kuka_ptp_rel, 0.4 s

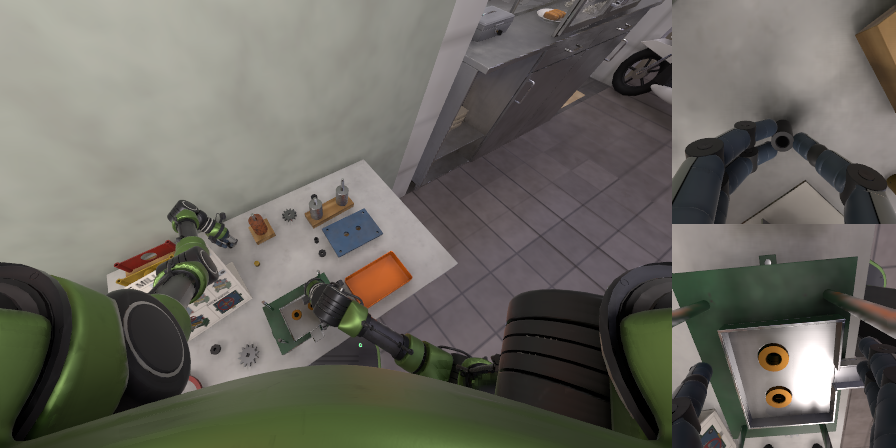R joints -62 -18 121 -16 -65 -146, 250 66 132, -7 9 -99, -85 -52 1, 126, tips 0 -75 145, 12 74 146, -12 74 147. L joints 35 33 40 28 -102 44, 522 466 31, 0 0 -100, -18 -98 0, 12, tips 0 16 146, 12 -15 147, -12 -13 147. Torso joints 685. Base. Head 0 60. Camera 100 2 935, 50 0 -87, 0 -100 0

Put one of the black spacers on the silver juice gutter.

R: PTP_REL {A1 -0.01, A2 0.03, A3 0.09, A4 0.01, A5 -0.12, A6 -0.03}
L: PTP_REL {A1 0.00, A2 -0.31, A3 0.92, A4 0.06, A5 -0.53, A6 0.29}
L: GRIP(0.0)
L: SET_thumb({thumb_x 0.0, thumb_y -8.5, thumb_z -4.5})
L: SET_index({index_x 0.0, index_y 5.8, index_z -3.7})
L: SET_middle({middle_x 0.0, middle_y 5.3, middle_z -3.6})
